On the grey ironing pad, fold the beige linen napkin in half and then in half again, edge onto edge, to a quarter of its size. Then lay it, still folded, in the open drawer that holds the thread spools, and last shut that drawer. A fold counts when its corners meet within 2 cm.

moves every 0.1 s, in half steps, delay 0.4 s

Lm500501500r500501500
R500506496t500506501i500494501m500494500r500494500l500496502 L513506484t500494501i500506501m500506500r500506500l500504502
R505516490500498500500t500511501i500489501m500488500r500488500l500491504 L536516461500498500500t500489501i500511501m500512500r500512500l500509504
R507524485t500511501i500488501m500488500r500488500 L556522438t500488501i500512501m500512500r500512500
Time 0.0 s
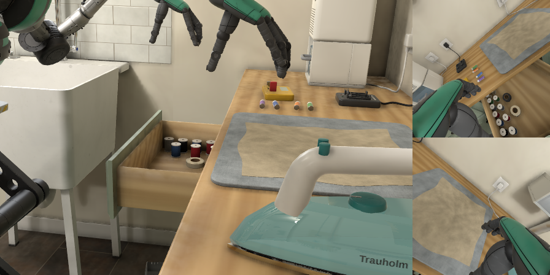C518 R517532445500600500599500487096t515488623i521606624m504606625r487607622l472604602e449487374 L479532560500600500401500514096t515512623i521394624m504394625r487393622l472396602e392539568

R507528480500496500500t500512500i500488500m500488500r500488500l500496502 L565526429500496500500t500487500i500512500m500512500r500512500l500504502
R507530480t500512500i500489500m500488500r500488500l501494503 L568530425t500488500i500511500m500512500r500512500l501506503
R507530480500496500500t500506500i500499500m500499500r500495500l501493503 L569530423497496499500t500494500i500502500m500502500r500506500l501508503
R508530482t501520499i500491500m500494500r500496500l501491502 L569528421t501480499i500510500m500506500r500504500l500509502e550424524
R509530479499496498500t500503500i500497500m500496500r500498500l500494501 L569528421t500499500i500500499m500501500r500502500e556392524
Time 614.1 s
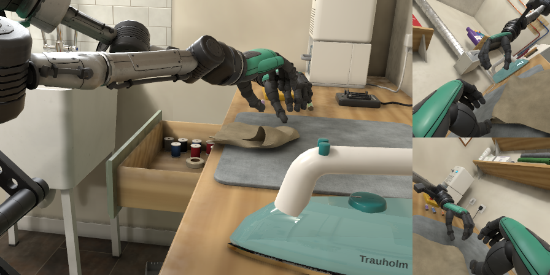C518 R530547468544577546554436555042t515518624i521575625m504575626r488576621l473577609e444521366 L547561495522571433482571568031t515477624i521430625m504430625r488430622l472428609e454534532

L507500495
L514502491
L517504483
L514504480e532450460
L507500480e513478478
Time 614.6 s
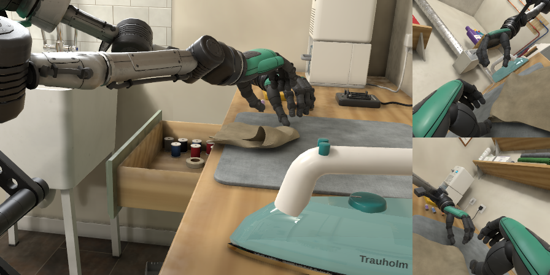C518 R530547468544577546554436555042t515518624i521575625m504575626r488576621l473577609e444521366 L548563494522570432482571568031t515477624i521430625m504430625r488430622l472428609e456533530

L503500484e496510500
L500500489
hold
hold
hold
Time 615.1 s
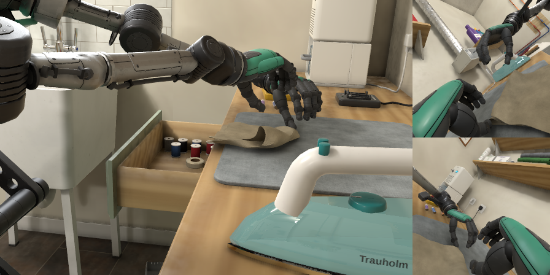C518 R530548468544577546554436555042t515518624i521575625m504575626r488576621l473577609e444521366 L551564490522570432481571568031t515477624i521430625m504430625r488430622l472428609e462525522

hold
hold
L503492501505494502500
L500482500510488503500
L494482496514484503500
L491486486515484505500
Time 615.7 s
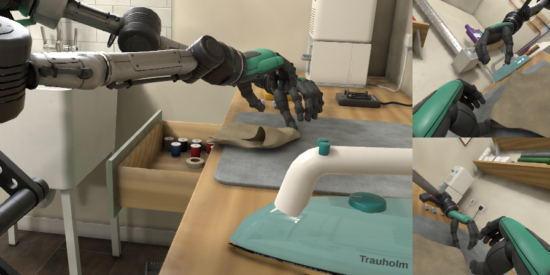C518 R530547468544577546554436555042t515518624i521575625m504575626r488576621l473577609e444521366 L551564489522570433481571568031t515477624i521430625m504430625r488430622l472428609e462526522

L492500484510488505500
L496512489
L500516496500498500500
hold
hold
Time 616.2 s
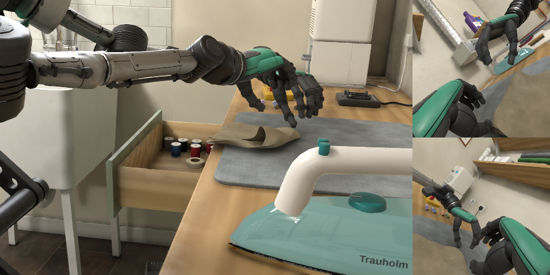C518 R530547468544577546554436555042t515518624i521575625m504575626r488576621l473577609e444521366 L551561487526578443471562573031t515477624i521430625m504430625r488430622l472428609e452537533

hold
L498498501
hold
L500500500
L500502500
hold
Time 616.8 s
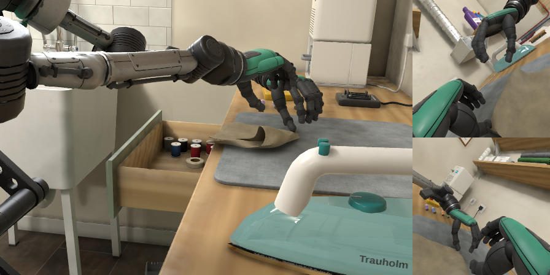C518 R530547468544577546554436555042t515518624i521575625m504575626r488576621l473577609e444521366 L551564486527579444470562573031t515477624i521430625m504430625r488430622l472428609e451539534

L500502500
hold
L501502497
L506500493
L508500488
L508500488
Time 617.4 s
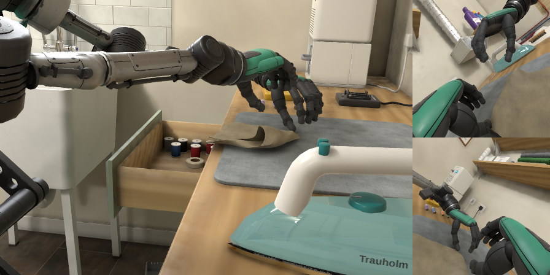C518 R530547468544577546554436555042t515518624i521575626m504575626r488576621l473577609e444521366 L551564487527579444470562573031t515477624i521430625m504430625r488430622l472428609e451539534

L509502490
L509502490
L508502488
L509500490
L505500492
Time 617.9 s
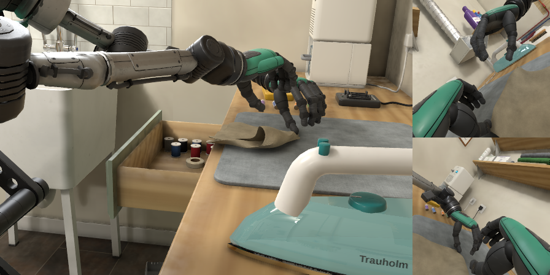C518 R530547468544577546554436555042t515518624i521575626m504575626r488576621l473577609e444521366 L552565485526579444470562573031t515477624i521430625m504430625r488430622l472428609e452538532

hold
L500500500
hold
hold
L497494503
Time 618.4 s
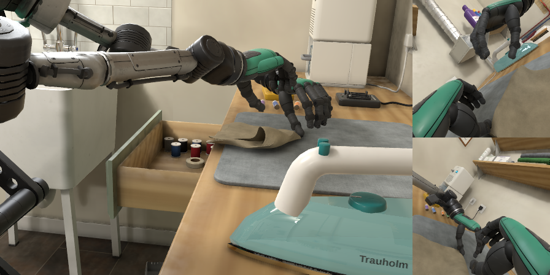C518 R530547468544577546554436555042t515518624i521575626m504575626r488576621l473577609e444521366 L555565482526578444470562572031t515477624i521430625m504430625r488430622l472428609e455536528

L495486510
L492482518
L486484520
L483492517
L481500511
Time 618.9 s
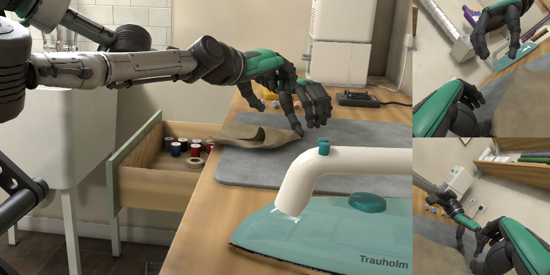C518 R530547468544577546554436555042t515518624i521575626m504575626r488576621l473577609e444521366 L554565483527579444470562573031t515477624i521430625m504430625r488430622l472428609e455536529

L487510505
L494518500
L499514496
hold
hold
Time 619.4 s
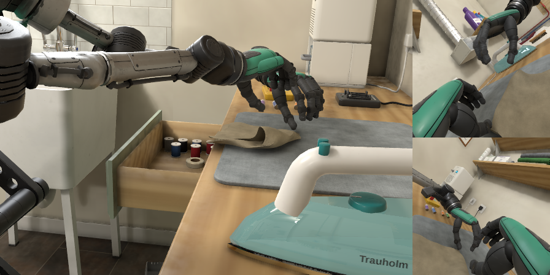C518 R530547468544577546554436555042t515518624i521575625m504575626r488576621l473577609e444521366 L551563487527579444470562573031t515477624i521430625m504430625r488430622l472428609e451538534

hold
L498500501t500500501
L500502500
L500504500
L500504500
hold
L499504498
L499504498
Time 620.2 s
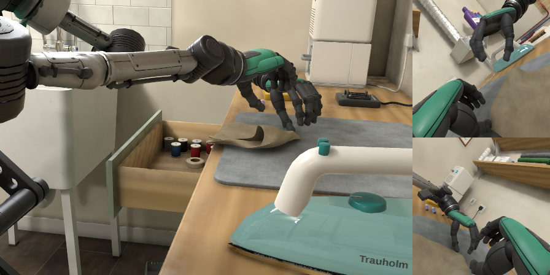C518 R530547468544577546554436555042t515518624i521575625m504575626r488576621l473577609e444521366 L550565486527579444470562573031t515476625i521430625m504430625r488430622l472428609e450539534

Lt500503500
hold
hold
Lt500504500
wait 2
L503504497t500504501
L508504493
L512504487t499504501
L513504484t499504501
L513506484
L512506487
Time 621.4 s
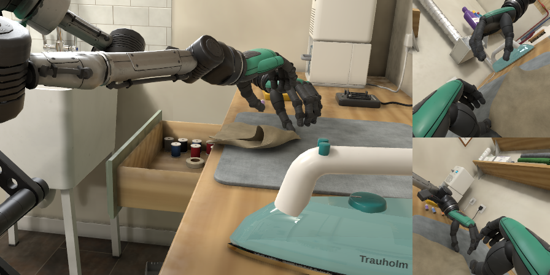C518 R530547468544577546554436555042t515518624i521575625m504575626r488576621l473577609e444521366 L550565486527579444470562573030t515475624i521430625m504430625r488430622l472428609e450539533

L509506490t498504501
hold
hold
L501506497
Lt498505500i500499500m500498500r500499500l500498500
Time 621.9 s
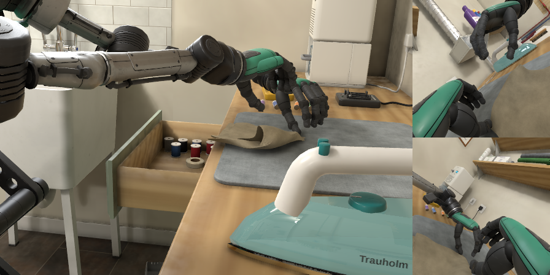C518 R530547468544577546554436555042t515518624i521575625m504575626r488576621l473577609e444521366 L553565484526579444470562572031t516476624i521430625m504430625r488430622l472428609e454537530

L500494500t497511500i500493500m500493500r500493500l500493500
L499474503500498500500t497519499i500488500m500488500r500488500l500487500
L491460516500488500500t498522498i500487500m500487500r500487500l501490500
L477454530503474501500t500511499
L465456537505464502500t502500500l500498500
L460456536503462503500t502495501l500498500
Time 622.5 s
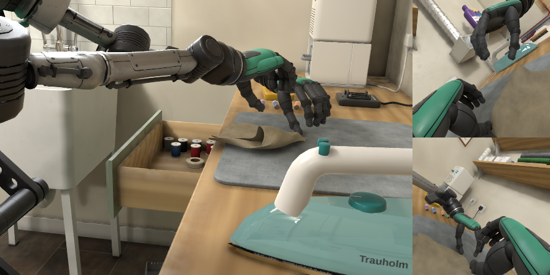C518 R530547468544577546554436555042t515518624i521575625m504575626r488576621l473577609e444521366 L554564483526579444469562573041t514482625i521426625m504426625r488425622l472423609e454537529

L457470533501462504500l500498500
L453486528501462504500t500497500l500498500e432470585
L447498524501464502500
L445504523501466502500t500499500
L443506519499468503500e443468547
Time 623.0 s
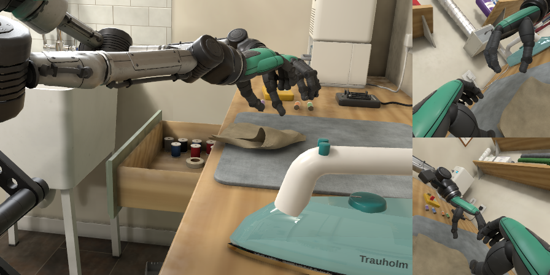C518 R530547468544577546554436555042t515518624i521575625m504575626r488576621l473577609e444521366 L547554491538581456450558564064t515494624i521415625m504415625r488414622l473413609e440540547

L446506516499470503500e439510521
L451512518499470503500
L463524520501474502500
L472534517501480502500
L485536510
